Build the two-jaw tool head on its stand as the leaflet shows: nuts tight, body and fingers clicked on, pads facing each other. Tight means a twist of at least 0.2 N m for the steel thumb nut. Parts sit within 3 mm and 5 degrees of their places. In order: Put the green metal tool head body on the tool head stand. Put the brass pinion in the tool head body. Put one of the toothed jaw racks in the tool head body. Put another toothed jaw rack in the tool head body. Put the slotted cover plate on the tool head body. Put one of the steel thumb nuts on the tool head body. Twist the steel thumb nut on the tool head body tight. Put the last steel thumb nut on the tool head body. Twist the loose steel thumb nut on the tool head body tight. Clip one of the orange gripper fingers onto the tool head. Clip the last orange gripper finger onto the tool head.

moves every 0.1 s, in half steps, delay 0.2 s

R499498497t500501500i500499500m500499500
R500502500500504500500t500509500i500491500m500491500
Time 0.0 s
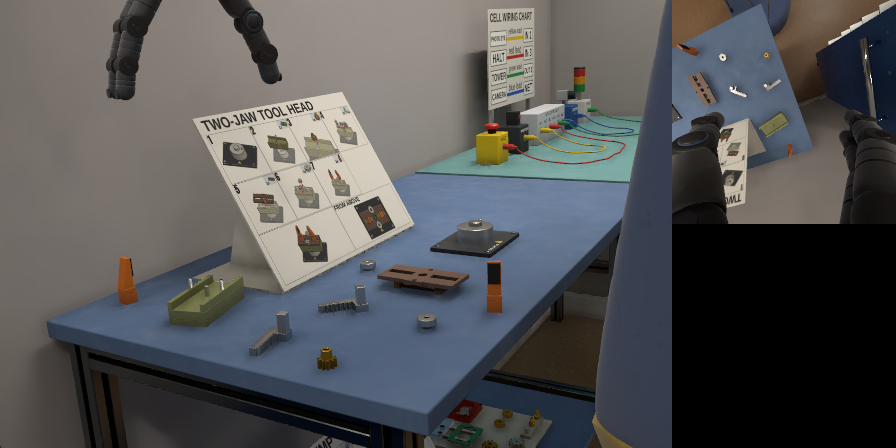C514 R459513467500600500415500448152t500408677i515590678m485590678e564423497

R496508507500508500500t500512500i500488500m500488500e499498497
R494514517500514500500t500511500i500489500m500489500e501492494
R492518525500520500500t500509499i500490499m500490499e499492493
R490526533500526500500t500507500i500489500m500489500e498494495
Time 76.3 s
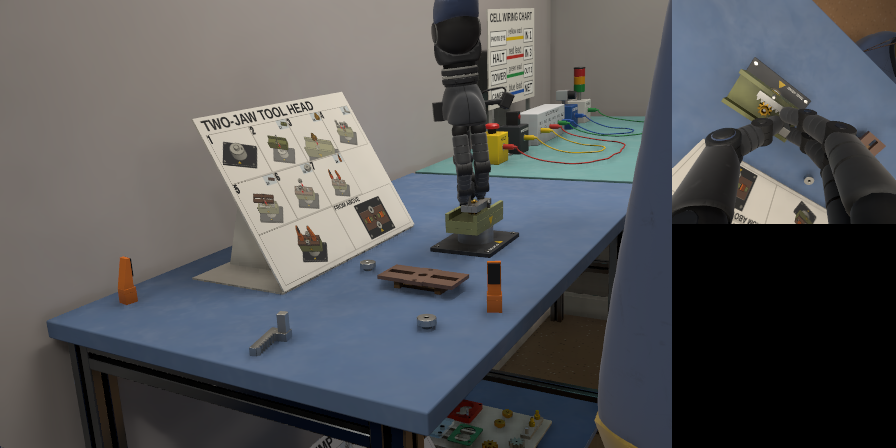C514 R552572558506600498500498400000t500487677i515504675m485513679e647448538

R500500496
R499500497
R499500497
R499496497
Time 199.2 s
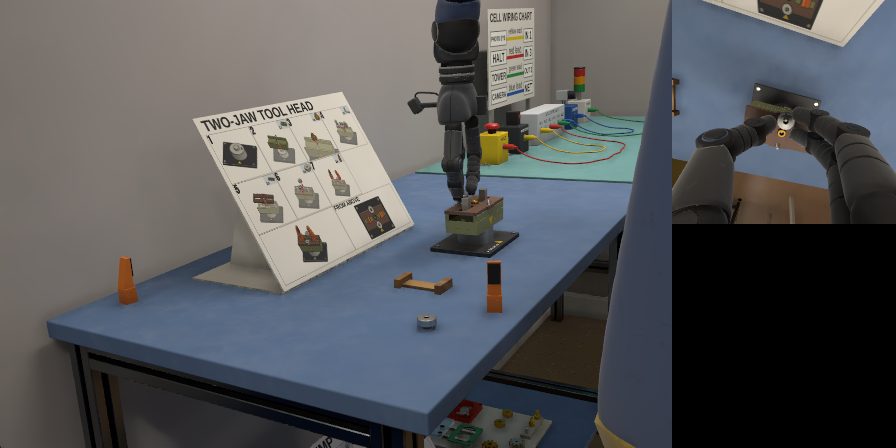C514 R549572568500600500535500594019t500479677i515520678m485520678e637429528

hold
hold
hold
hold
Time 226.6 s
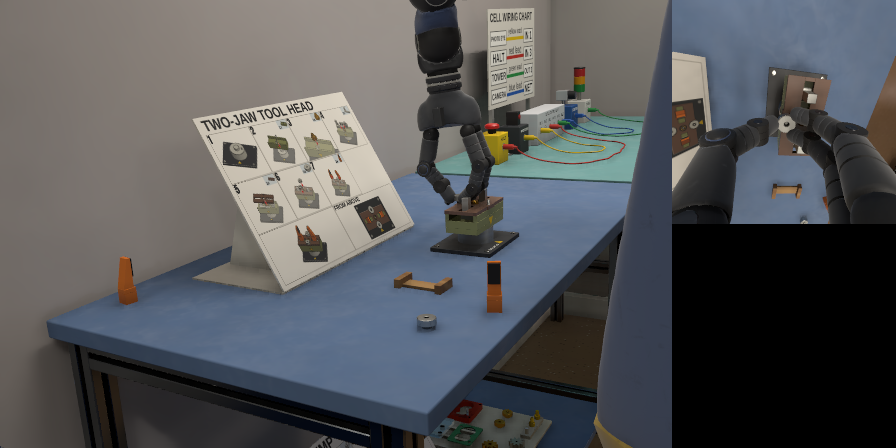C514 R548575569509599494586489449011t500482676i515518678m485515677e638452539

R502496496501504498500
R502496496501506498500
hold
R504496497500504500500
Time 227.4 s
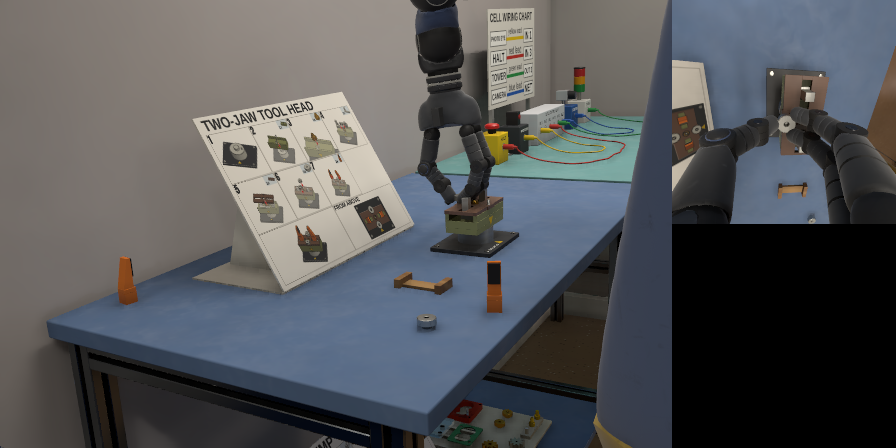C514 R548575569509599494582489444011t500482676i515518678m485514677e639452540

R501496498500510500500
R504496497501510498500
hold
R501498498500506500500
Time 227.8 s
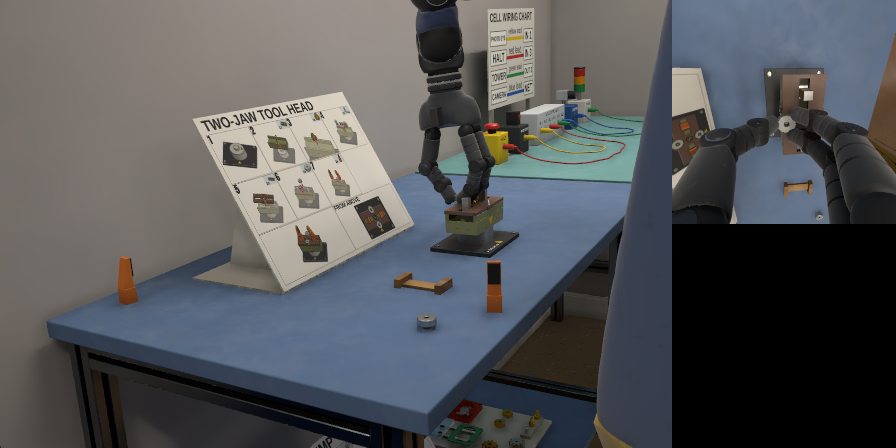C514 R548575569508599492578489439011t500482676i515517678m485514677e639453540

hold
R504496497500504500500
hold
R501498498501506498500
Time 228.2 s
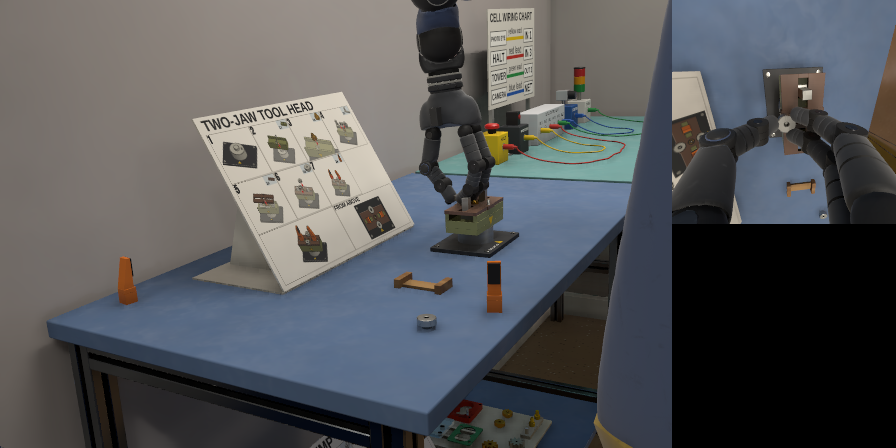C514 R548575569508599492577489437011t500482676i515518678m485514677e639454540

R501496498501508498500
R502496496500508500500t500523489i500481492m500485494
R504498497500506500500
hold
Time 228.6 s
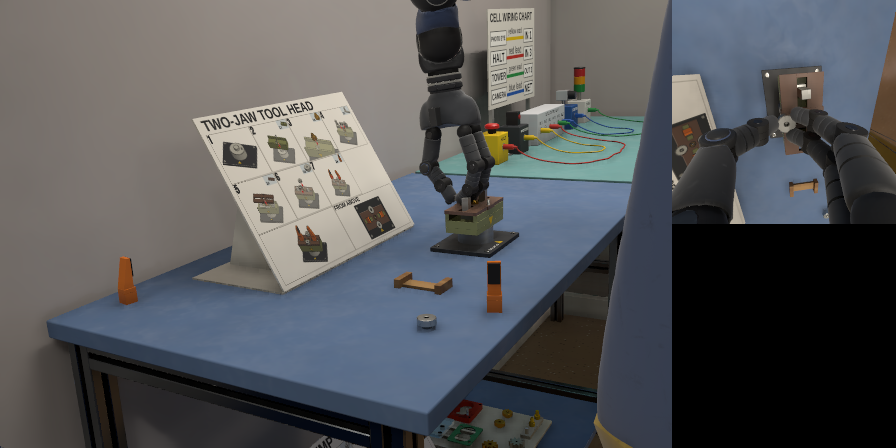C514 R548575569508599492575489434011t500482676i515518678m485514677e639454540

hold
hold
hold
hold
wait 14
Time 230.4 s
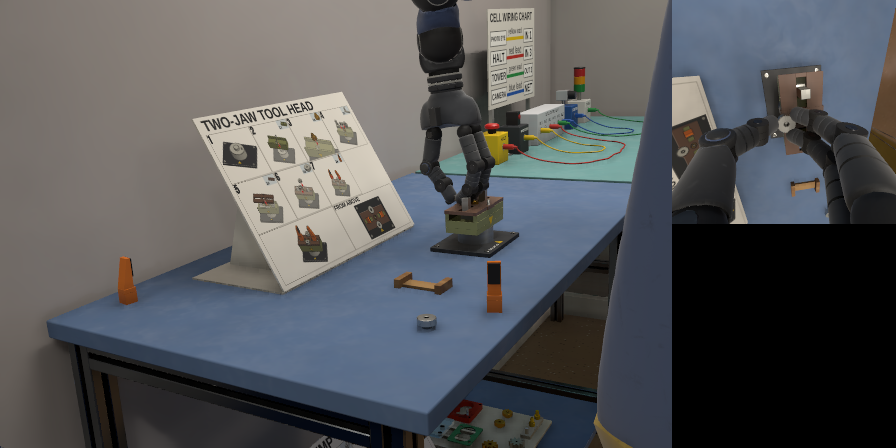C514 R548575569508599492573489433011t500482676i515517677m485514677e640454540

R502496496500504500500
R502498496500508500500
R504498497500508500500
R504498497500508500500
R504498497501508498500
R502498496501508498500
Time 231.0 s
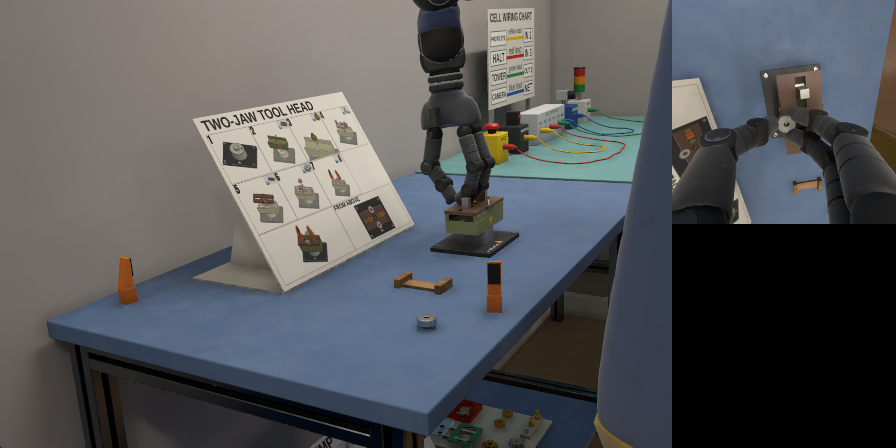C514 R548575569507599492571489431011t500482676i515517677m485514677e640455541

hold
R502498496498504499500
hold
R502498496500502500500
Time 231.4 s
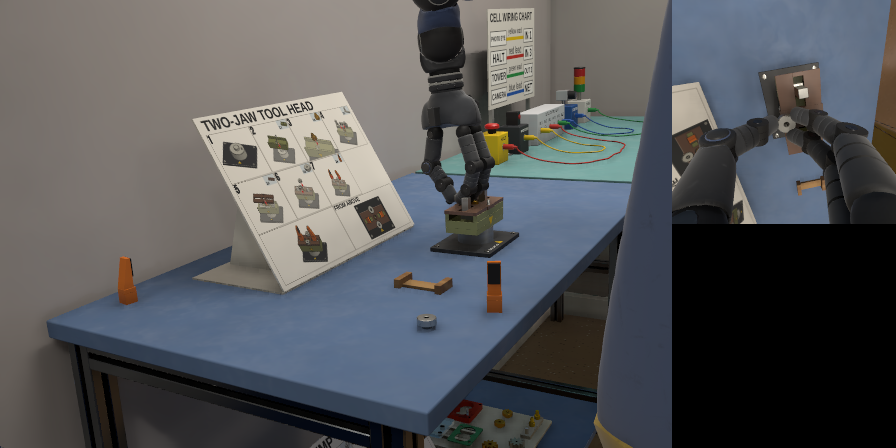C514 R548575569507599492568489428011t500482676i515517677m485514677e640455541

hold
hold
hold
hold
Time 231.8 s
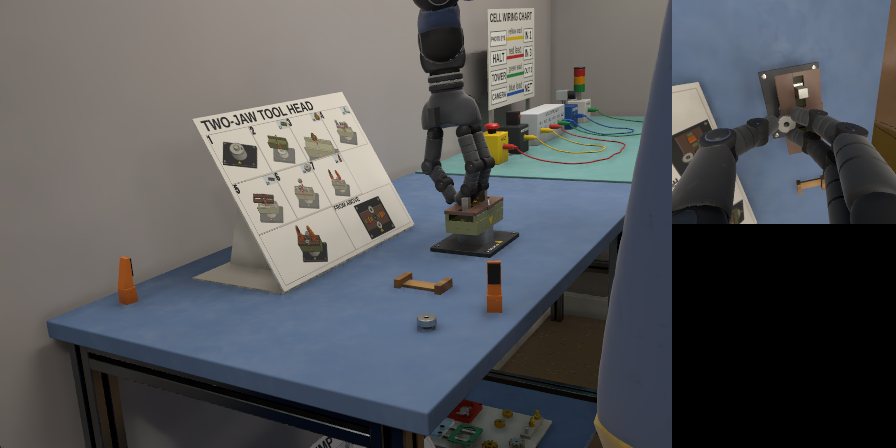C514 R548575569507599492568489428011t500482676i515517677m485514677e640455541

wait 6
R502498496500504500500
R502498496500506500500
R502498496500508500500
R502498496500508500500
hold
hold
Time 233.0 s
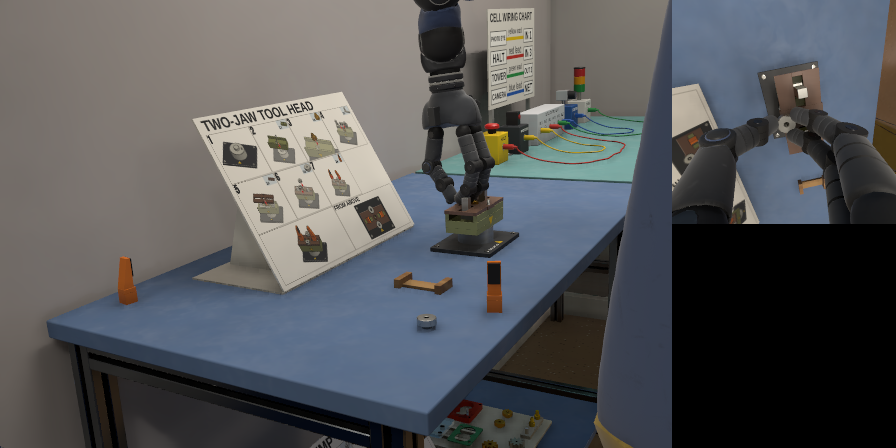C514 R548575569507599491566489426011t500482676i515517677m485515677e641456541

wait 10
R499496497500500500500
hold
hold
hold
